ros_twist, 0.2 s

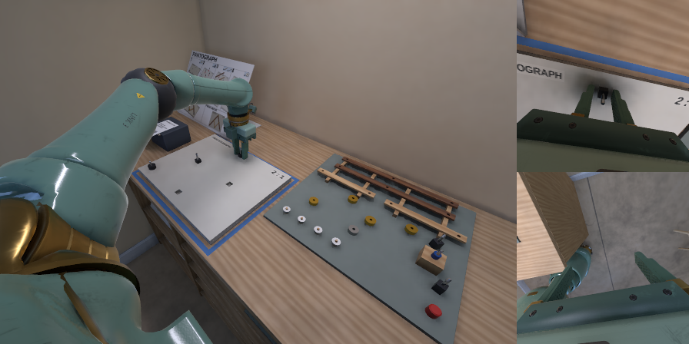R 381 -469 1098, 0 0 -100, 0 -100 0, 110. L 573 535 882, 0 0 -100, -1 -100 0, 32. Base. Camera 159 59 1310, 56 53 -63, 69 -73 0

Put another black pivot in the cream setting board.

right_twist: {linear: {x: 0.000, y: 0.000, z: 0.000}, angular: {x: 0.00, y: 0.00, z: 0.00}}
right_gripper: {position: 0.110}
left_twist: {linear: {x: -0.005, y: 0.004, z: 0.124}, angular: {x: 0.00, y: 0.00, z: 0.00}}
left_gripper: {position: 0.032}
cmd_vel: {linear: {x: 0.000, y: 0.000}, angular: {z: 0.00}}
